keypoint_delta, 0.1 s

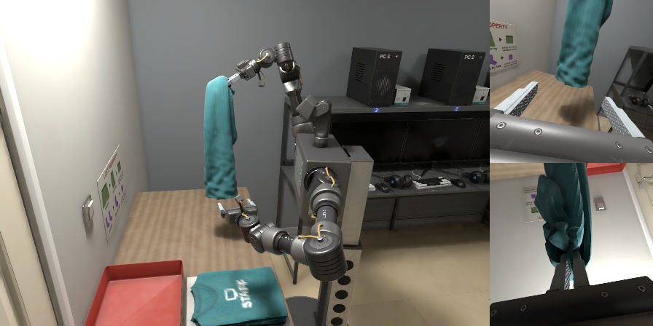R -73 234 1447, -82 50 -26, 30 1 -95, 7. L -28 658 1130, -30 9 95, 95 0 30, 110. Base. Camera 1025, 1 39 92, 100 -2 0

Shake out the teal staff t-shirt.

R500500500502499496499499504 L500500500
